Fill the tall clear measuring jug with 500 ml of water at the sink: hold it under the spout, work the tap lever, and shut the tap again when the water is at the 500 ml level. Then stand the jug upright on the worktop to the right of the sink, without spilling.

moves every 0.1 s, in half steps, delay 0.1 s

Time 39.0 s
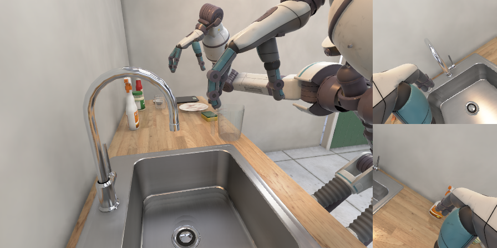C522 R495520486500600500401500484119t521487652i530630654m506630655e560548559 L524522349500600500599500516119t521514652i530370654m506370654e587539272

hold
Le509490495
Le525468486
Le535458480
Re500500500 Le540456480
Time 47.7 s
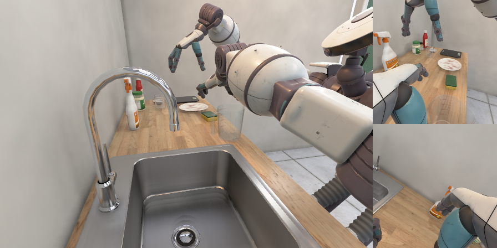C522 R495520486500600500401500484119t521487652i530630654m506630655e585515573 L533549447541583539570499428119t521544631i530340631m506340631e560535300

Le518442491
Le518440495
Le516450496
L500498500501500502500e512464498
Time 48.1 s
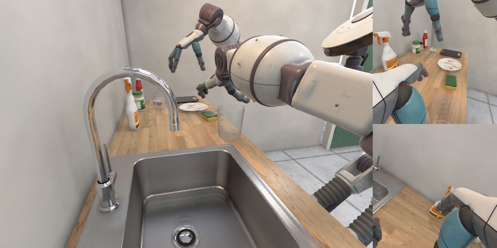C522 R495520486500600500401500484119t521487652i530630654m506630655e585515573 L532549447541583539570499428119t521544631i530340631m506340631e564522298

hold
hold
hold
L504508505t501498501i500504503m500502502
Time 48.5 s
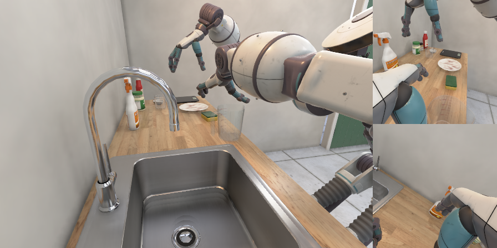C522 R496520486500600500401500484119t521487652i530630654m506630655e585515573 L533549447540583539570500428119t521544631i530340631m506340631e565518298

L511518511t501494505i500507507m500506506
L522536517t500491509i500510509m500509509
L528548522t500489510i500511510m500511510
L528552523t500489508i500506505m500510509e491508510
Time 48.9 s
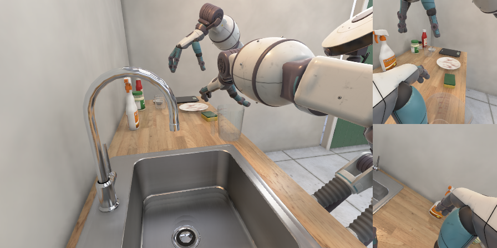C522 R495520486500600500401500484119t521487652i530630654m506630655e585515573 L536554449540583539570500428119t521537637i530348638m506347638e565519299

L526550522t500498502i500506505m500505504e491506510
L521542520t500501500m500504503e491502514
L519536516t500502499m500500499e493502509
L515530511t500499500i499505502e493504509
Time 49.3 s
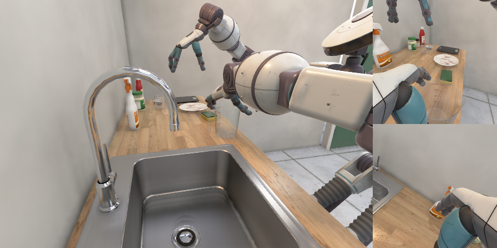C522 R495520486500600500401500484119t521487652i530630654m506630655e585514573 L540563454540583539570501428119t521532642i531352643m506354645e563520301

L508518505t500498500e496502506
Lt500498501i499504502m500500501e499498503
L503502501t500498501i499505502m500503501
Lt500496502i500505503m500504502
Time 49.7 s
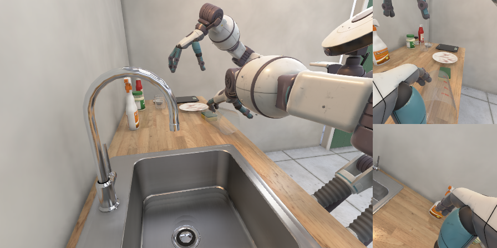C522 R495520486500600500401500484119t521487652i530630654m506630655e585515573 L542567455540583539570500428119t521530642i530356644m506353644e562520302

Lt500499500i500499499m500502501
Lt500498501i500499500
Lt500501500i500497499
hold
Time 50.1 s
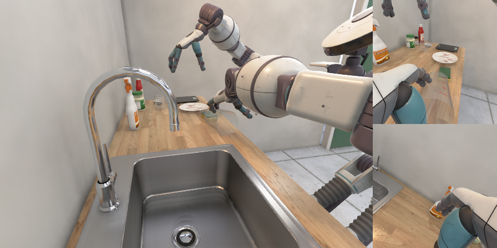C522 R495520486500600500401500484119t521487652i530630654m506630655e585515573 L542567455540583539570500428119t521527643i530357645m506356645e562520302

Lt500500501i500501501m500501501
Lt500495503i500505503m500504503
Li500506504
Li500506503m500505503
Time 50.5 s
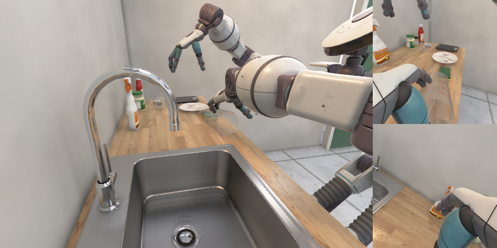C522 R495520486500600500401500484119t521487652i530630654m506630655e585515573 L542567455540583539570500428119t521526645i530359647m506358647e562520302

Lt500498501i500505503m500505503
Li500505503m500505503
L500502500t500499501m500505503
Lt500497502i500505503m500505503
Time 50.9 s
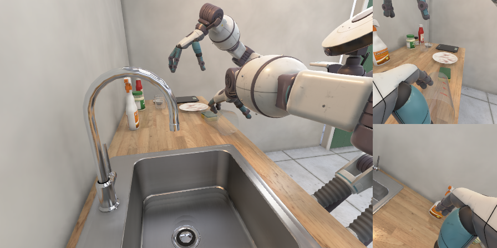C522 R495520486500600500401500484119t521487652i530630654m506630655e585515573 L542566455540583539570500428119t521522647i530365651m506362650e562520302

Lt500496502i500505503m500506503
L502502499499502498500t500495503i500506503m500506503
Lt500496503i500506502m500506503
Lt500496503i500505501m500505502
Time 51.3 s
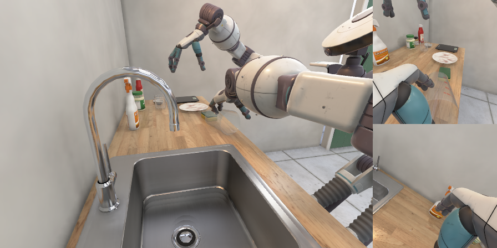C522 R495520486500600500401500484119t521487652i530630654m506630655e585515573 L542567455540583539569500428119t521518650i530372654m506367653e562520302

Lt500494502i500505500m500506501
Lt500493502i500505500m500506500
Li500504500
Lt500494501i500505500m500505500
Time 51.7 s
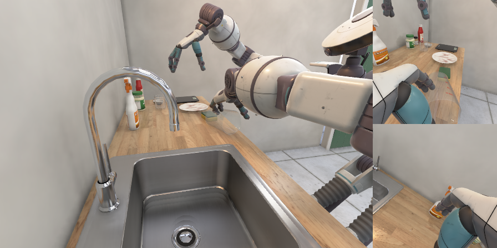C522 R495520486500600500401500484119t521487652i530630654m506630655e585515573 L542567455540583539569500428116t521512652i530379655m506373654e562521302

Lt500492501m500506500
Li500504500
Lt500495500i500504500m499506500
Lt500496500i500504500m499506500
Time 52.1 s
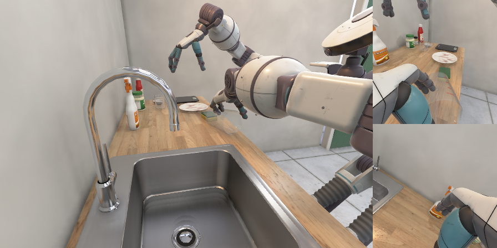C522 R495520486500600500401500484119t521487652i530630654m506630655e585515573 L542567455540583539569500428102t521504653i529384655m506378654e562521302

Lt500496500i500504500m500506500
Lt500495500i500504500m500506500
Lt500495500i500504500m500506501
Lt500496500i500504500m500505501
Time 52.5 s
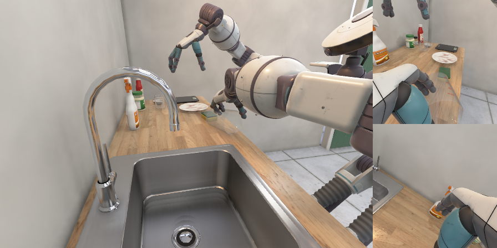C522 R495520486500600500401500484119t521487652i530630654m506630655e585515573 L542566455540583539569500428091t521498653i529389655m506384654e562521302

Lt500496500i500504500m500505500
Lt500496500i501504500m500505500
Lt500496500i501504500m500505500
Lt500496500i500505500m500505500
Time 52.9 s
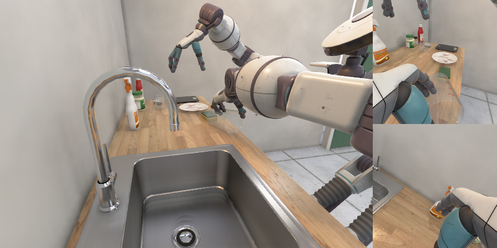C522 R495520486500600500401500484119t521487652i530630654m506630655e585515573 L542566455540583539569500428081t521493653i530394655m506389654e562521302

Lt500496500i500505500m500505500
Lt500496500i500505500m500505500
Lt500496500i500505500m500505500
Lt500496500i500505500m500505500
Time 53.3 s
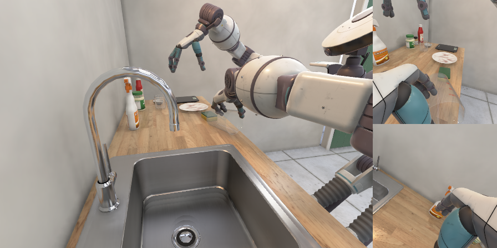C522 R495520486500600500401500484119t521487652i530630654m506630655e585515573 L542566455540583539569500428072t521489653i530399655m506395655e562521302

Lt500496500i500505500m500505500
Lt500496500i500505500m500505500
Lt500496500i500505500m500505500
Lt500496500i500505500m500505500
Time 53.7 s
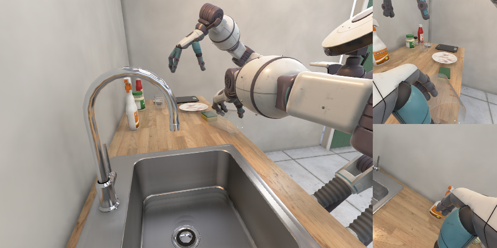C522 R495520486500600500401500484119t521487652i530630654m506630655e585515573 L542566455540583539569500428062t521484653i530403655m506401655e562521302

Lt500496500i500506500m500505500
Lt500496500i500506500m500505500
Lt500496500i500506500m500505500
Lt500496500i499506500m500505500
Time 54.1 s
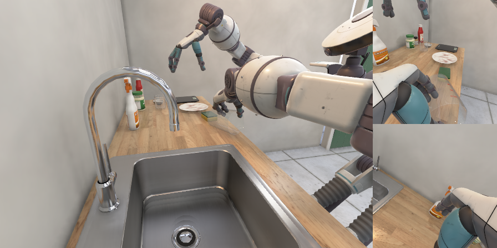C522 R495520486500600500401500484119t521487652i530630654m506630655e585515573 L542566455540583539569500428052t521480653i530408655m506407655e562521302

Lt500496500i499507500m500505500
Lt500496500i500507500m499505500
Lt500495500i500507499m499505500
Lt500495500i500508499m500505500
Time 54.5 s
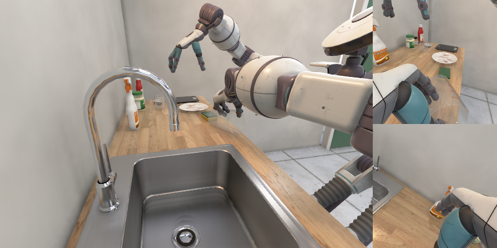C522 R495520486500600500401500484119t521487652i530630654m506630655e585515573 L542566455540583539569500428041t522475653i530414655m506413655e562521302

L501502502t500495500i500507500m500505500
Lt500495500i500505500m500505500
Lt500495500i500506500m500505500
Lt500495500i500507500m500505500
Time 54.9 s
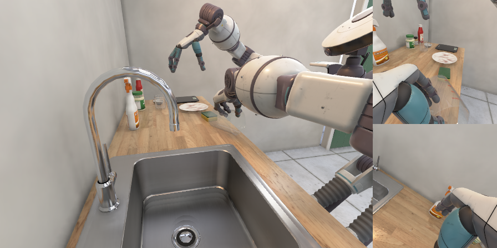C522 R495520486500600500401500484119t521487652i530630654m506630655e585515573 L542566455540583539569500428029t522470653i530421655m506419655e562521302

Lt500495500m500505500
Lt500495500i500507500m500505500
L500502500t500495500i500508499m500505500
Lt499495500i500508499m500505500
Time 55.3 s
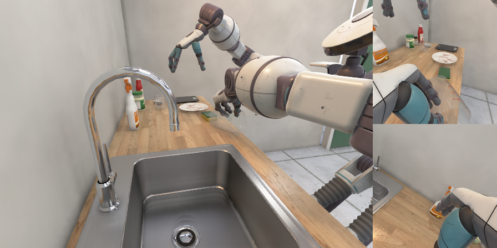C522 R495520486500600500401500484119t521487652i530630654m506630655e585515573 L542566455540583539569500428017t522464653i530428656m506425655e562521302

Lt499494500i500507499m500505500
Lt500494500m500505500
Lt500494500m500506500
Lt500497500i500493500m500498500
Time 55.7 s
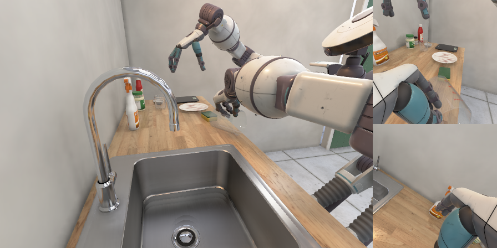C522 R495520486500600500401500484119t521487652i530630654m506630655e585515573 L542567455541583539569500428005t521458654i530435655m506431655e562521302

L500494500t500502499i500488500m500492499
L500484500t500508499i500486500m500487499
L500472500t500511500i500488500m500488500
L500462500t500512500i500489500m500489500
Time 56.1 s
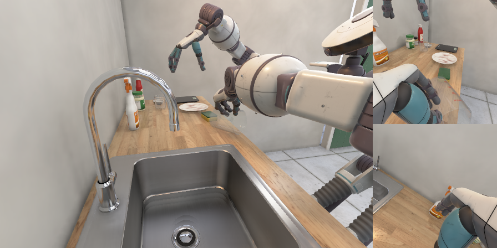C522 R495520486500600500401500484119t521487652i530630654m506630655e585515573 L542565455541583539569500428017t521460653i530424654m506423654e562520302

L500452500t500511500i500489500m500490500e508472499
L500444500t500511500i500489500m500489500
L500448500t500511500i500489500m500489500
L501462502t500512500i500489500m500489500
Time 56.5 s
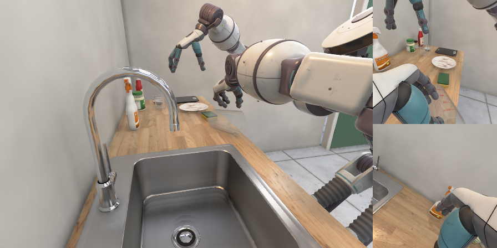C522 R495520486500600500401500484119t521487652i530630654m506630655e585515573 L542554455540583539569500428044t521474653i530410654m506409654e563516302

L500480500t500512500i500488500m500489500
Lt500512500i500488500m500489500
Lt500512500i500489500m500489500
Lt500512500i499489500m500489500
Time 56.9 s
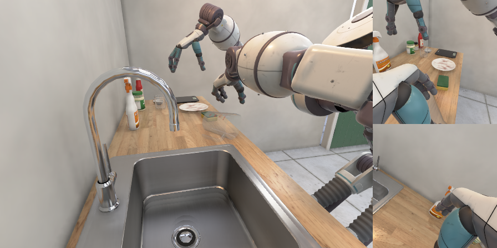C522 R495520486500600500401500484119t521487652i530630654m506630655e585515573 L542551455540583539569500428072t521488653i530395655m506396654e563514302

Lt500511500i499489500m500489500
Lt500511500i500489500m500489500
Lt500511500i500489500m500489500
Lt501511499i500491500m500489500
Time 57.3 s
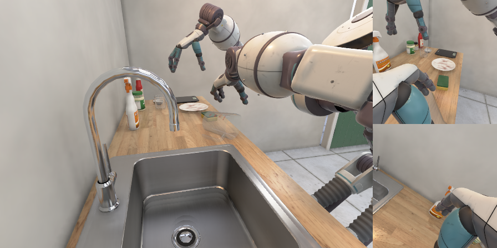C522 R495520486500600500401500484119t521487652i530630654m506630655e585515573 L542551455541583539569500428097t521501653i530383655m506384654e563514302

Lt501511498i500490498m500489499
Lt500511496i500490496m500489497
Lt500511495i500489495m500488496
Lt500511493i500488493m500488494
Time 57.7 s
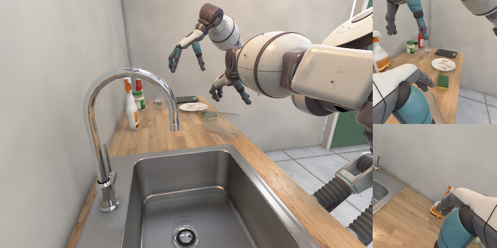C522 R495520486500600500401500484119t521487652i530630654m506630655e585515573 L542551455541583539569500428119t522516651i530369652m505368653e563514302

Lt500511493i500489493m500489493
Lt498511494i500489492m500489492
Lt497509495i500490492m500490492
Lt500506497
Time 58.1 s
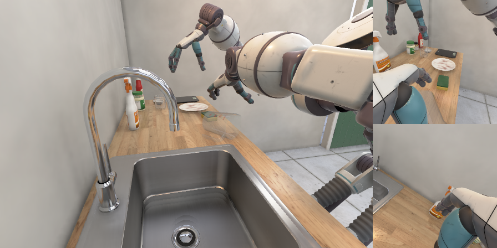C522 R495520486500600500401500484119t521487652i530630654m506630655e585515573 L542551455541583539569500428119t521529643i530355643m505354644e563514302

Lt501505497
Le504486500
Le510466505
Le517446506
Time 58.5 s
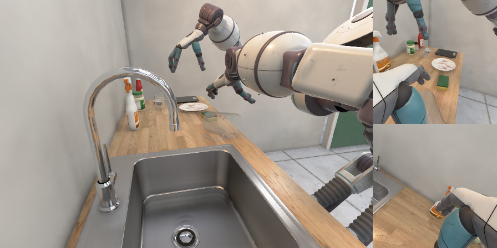C522 R495520486500600500401500484119t521487652i530630654m506630655e585515573 L542551455541583539569500428119t521535640i530350639m505349640e564513302

Le522438507
Le523436510
L500500500e522440513
Le523440515
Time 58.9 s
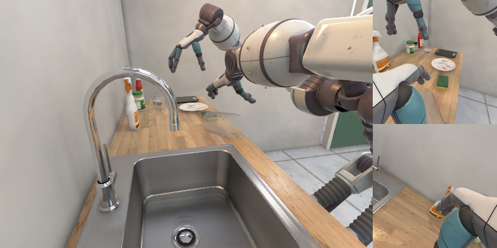C522 R496520486500600500401500484119t521487652i530630654m506630655e585515573 L542551455541583539569500428119t521535640i530350639m505349640e568501304

Le523442515
Le524444517
hold
hold
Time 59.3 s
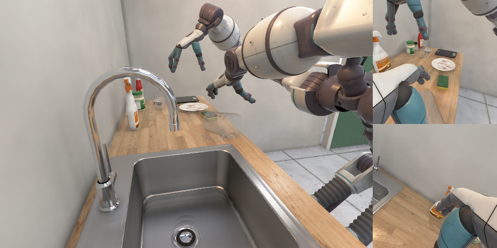C522 R495520486500600500401500484119t521487652i530630654m506630655e585515573 L542551455541583539569500428119t521535640i530350639m505349640e572490307

hold
hold
hold
hold
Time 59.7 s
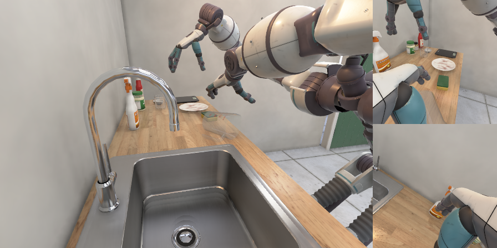C522 R495520486500600500401500484119t521487652i530630654m506630655e585515573 L542551455541583539569500428119t521535640i530350639m505349640e573488307

L502500499499502503500t500496502i500502502m500503503
L502502499498506507500t500498501i500501500m500501500e496510495
L503502497499510513500t500490505i500505503m500504501e489528489
L505504496499516520500t500499501i500501502m500502502e485540484
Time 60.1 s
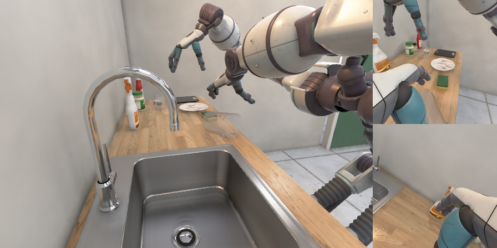C522 R495520486500600500401500484119t521487652i530630654m506630655e585515573 L542551455539584537567502426119t521533641i530351640m505351641e573489307

L509506495499520524500t500498501i500502501m500502501e483546485
L509508495499522526500t500490504i500507503m500505502
L508508493498524529500t500502499i500501501m500500501
L510508492498524529500t500499501i500502502m500500501
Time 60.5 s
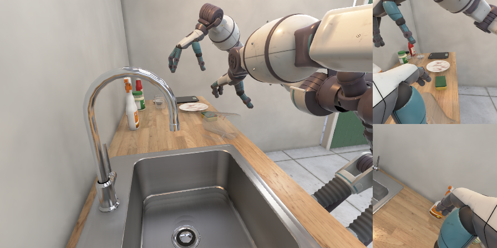C522 R495520486500600500401500484119t521487652i530630654m506630655e585515573 L543552454528591532555512417119t521526644i530357643m505355643e570497304

L512506493498524529500t500493503i500506503m500503502
L512508493498524529500t500503498i500498499m500499500
L510508494497524527500e498512494
L510508494497524527500e500510494
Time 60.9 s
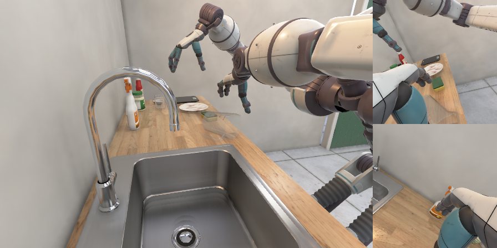C522 R495520486500600500401500484119t521487652i530630654m506630655e585515573 L545554452513596527535521409119t521525645i530357644m505355644e569501302

L510508492498524529500e499516492
L510510492498524529500e498518490
L510508492498524529500e499516492
L510510492498524529500e501514491
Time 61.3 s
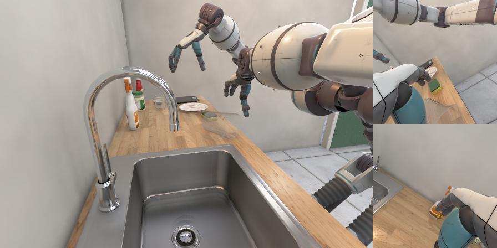C522 R495520486500600500401500484119t521487652i530630654m506630655e585515573 L546556450497597524514525404119t521531642i530353642m505353644e569504300

L510512494497524527500
L510512494497524527500
L509512495498524529500
L508512493498524529500
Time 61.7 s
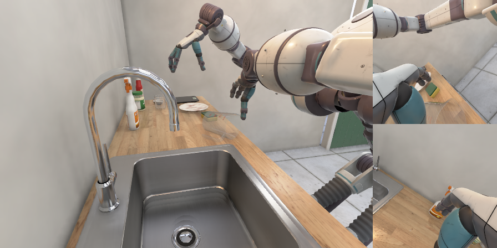C522 R495520486500600500401500484119t521487652i530630654m506630655e585515573 L548558449484596525495524403119t521531642i530353642m505353644e569507298

L508512493498524529500e502512493
L508512493498524529500
L509512495498524529500
L510514494497524527500
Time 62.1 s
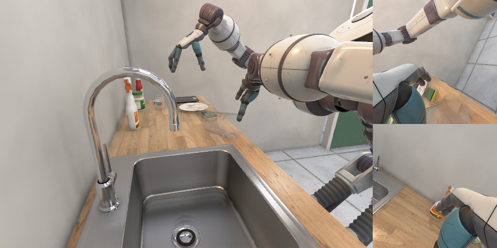C522 R495520486500600500401500484119t521487652i530630654m506630655e585515573 L549561447466590529470519406119t521531642i530353642m505353644e569511296

L508514493497524527500
L508514493498524529500
L510516492498522529500e505510492
L508514493498522529500
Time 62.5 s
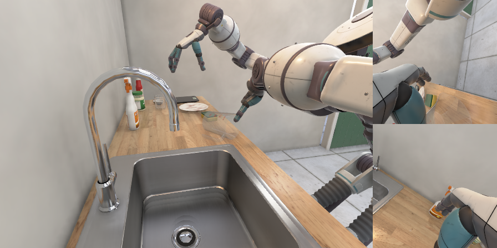C522 R495520486500600500401500484119t521487652i530630654m506630655e585515573 L550563446454582535451510413119t521531642i530353642m505353644e569516294

L508512493498524529500
L507514491498524529500
L507516491498524529500
L507514491497524527500
